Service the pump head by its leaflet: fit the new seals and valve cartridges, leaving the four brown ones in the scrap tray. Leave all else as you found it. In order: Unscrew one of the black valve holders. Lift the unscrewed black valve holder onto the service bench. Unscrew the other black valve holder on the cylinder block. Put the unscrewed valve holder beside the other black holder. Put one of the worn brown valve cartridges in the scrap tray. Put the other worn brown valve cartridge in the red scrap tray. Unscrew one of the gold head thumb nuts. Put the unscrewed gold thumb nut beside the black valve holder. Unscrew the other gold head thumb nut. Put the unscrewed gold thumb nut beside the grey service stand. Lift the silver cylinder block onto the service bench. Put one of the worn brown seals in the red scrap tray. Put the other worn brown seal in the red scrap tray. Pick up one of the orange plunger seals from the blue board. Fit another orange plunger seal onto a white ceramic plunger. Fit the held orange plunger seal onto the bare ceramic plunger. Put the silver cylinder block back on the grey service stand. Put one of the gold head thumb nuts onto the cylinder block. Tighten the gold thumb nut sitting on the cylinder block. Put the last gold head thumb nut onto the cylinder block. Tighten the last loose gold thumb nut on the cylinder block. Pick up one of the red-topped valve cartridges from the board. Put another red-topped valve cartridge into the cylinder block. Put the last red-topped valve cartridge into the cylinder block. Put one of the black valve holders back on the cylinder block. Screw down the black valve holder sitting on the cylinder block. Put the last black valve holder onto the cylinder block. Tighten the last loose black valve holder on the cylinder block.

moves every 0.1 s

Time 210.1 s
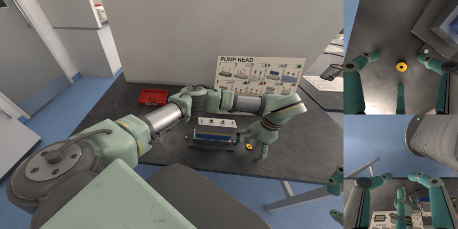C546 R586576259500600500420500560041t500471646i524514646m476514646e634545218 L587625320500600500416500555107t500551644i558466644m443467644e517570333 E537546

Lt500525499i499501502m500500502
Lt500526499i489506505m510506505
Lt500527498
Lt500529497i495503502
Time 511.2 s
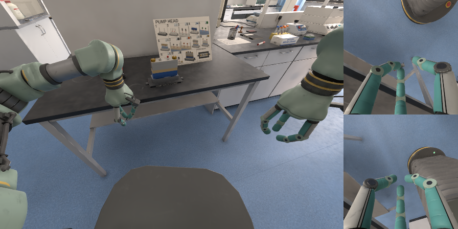C545 R576575305501600500432501427021t500482647i516510646m484509647e634536271 L453594339501600500491500400022t500538646i508496646m491495646e391547308 E503545

L502491501
hold
hold
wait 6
R500497499 L499497498
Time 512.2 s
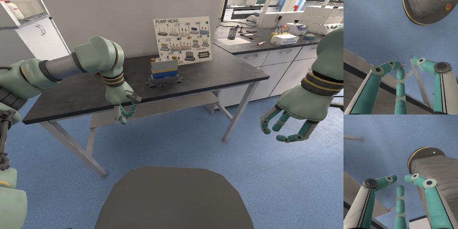C545 R576575305500600500432501427021t500482647i516510646m484509647e634536271 L454592340500600500494500400022t500538646i508496646m491495646e392545309 E503545

R500492499e499493501 L499491498e501497501
R500483499e499484501 L499483499e501489501
R499474499e499476501 L500474499e502480502
R499468499e499472502 L500468499e502473501
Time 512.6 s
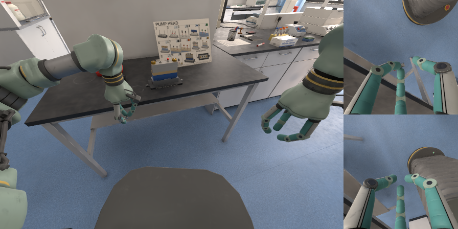C545 R576574305500600500432500427021t500482647i516510646m484509647e634537271 L454591340500600500494500400022t500538646i508496646m491495646e392546309 E503545

R499468499e499471502 L500467499e502471501
R500468499e499471502 L500468499e502470501
R500469499e499471501 L500469499e501471501
R500471499e499472501 L500471499e501473501
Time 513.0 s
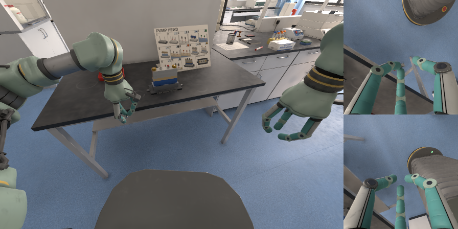C545 R576573305501600500432501427021t500482647i516510646m484509647e634536271 L454590340500600500494500400022t500538646i508496646m491495646e392546309 E503545

R499472499e499473501 L499472499e501474501
R499474499e499475502 L499475499e501477501
R499474499e499475502 L499474499e501476501
R500476499e500476502 L500476499e501478501
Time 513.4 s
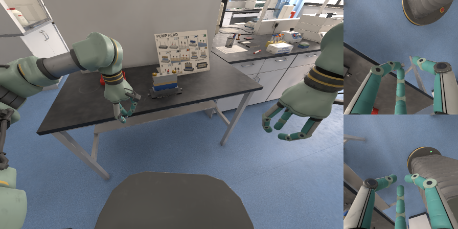C545 R576573305500600500432500427021t500482647i516510646m484509647e634536271 L454590340500600500494500400022t500538646i508496646m491495646e392546309 E503545

R500481499e500479501 L500480499e501482501
hold
hold
hold
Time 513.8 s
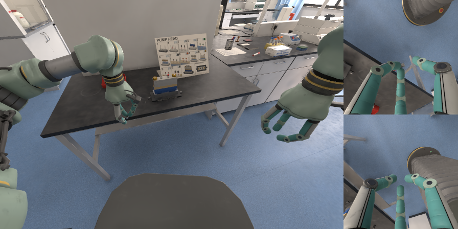C545 R576574305501600500432501427021t500482647i516510646m484509647e634536271 L454592340500600500494500400022t500538646i508496646m491495646e392546309 E503545

hold
hold
B501499501
B505495505
B513487511
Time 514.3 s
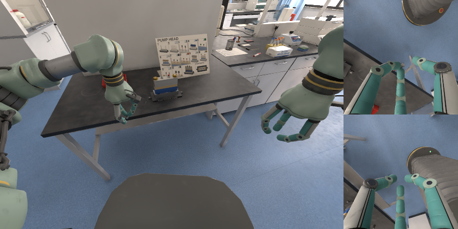C545 R577574305501600500432501427021t500482647i516510646m484509647e635536271 L454591340501600500494500400022t500538646i508496646m491495646e393546309 E503545

R501499501 B522479518
B530472525
B537466531
B543461535
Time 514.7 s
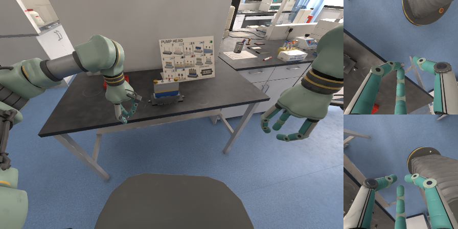C545 R576574306501600500432501427021t500482647i516510646m484509647e633536268 L454592340500600500494500400022t500538646i508496646m491495646e391546309 E503545

B547458539
B549456541
B550455542
B550455541
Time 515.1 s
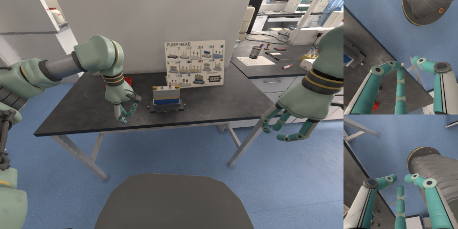C545 R576574305500600500432500427021t500482647i516510646m484509647e632536267 L454592340500600500494500400022t500538646i508496646m491495646e391546308 E503545

B548457539
B544461536
B538466532
B531471527
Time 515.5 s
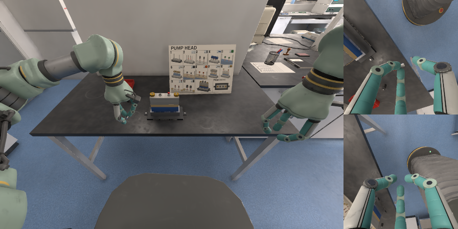C545 R576574305500600500432500427021t500482647i516510646m484509647e632535267 L453592339500600500494500400022t500538646i508496646m491495646e390545307 E503545

B523478520
B515485513
B507493506
hold
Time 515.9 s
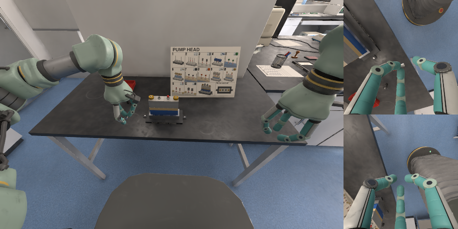C545 R576574304500600500432500427021t500482647i516510646m484509647e633535270 L453591339500600500494500400022t500538646i508496646m491495646e390545307 E503545

hold
hold
hold
hold
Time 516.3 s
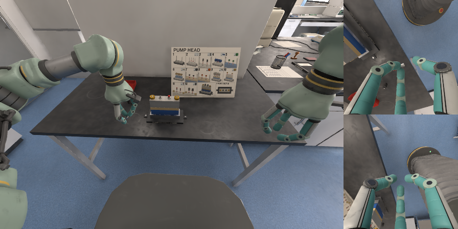C545 R576574305501600500432501427021t500482647i516510646m484509647e634536271 L454592340501600500494500400022t500538646i508496646m491495646e392546309 E503545

hold
hold
hold
hold
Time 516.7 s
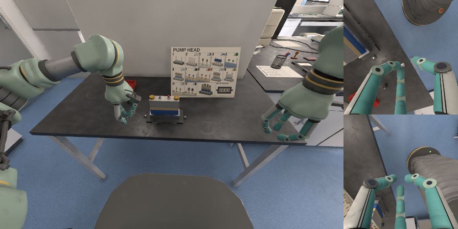C545 R576574305500600500432501427021t500482647i516510646m484509647e634536271 L454592340500600500494500400022t500538646i508496646m491495646e392546309 E503545

hold
hold
L498502507
L496506516
L494511528
